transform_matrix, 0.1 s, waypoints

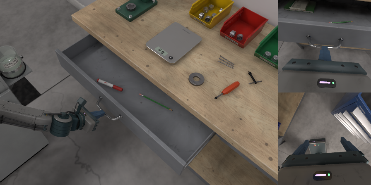R 724 -241 337, 0 0 -100, 0 -100 0, 110. L 323 469 62, 55 56 -62, 71 -70 0, 0. Camera 480 -46 993, 0 56 -83, 100 0 0
right matrix: 1.000 -0.001 0.001 0.724 -0.001 -1.000 0.001 -0.241 0.001 -0.001 -1.000 0.337; gripper: 0.110
left matrix: 0.435 0.711 0.552 0.323 0.441 -0.703 0.558 0.469 0.785 0.000 -0.619 0.062; gripper: 0.000

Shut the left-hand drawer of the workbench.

right matrix: 1.000 -0.001 0.001 0.725 -0.001 -1.000 0.000 -0.240 0.001 0.000 -1.000 0.337
left matrix: 0.435 0.711 0.552 0.357 0.439 -0.703 0.559 0.503 0.786 -0.001 -0.618 0.063
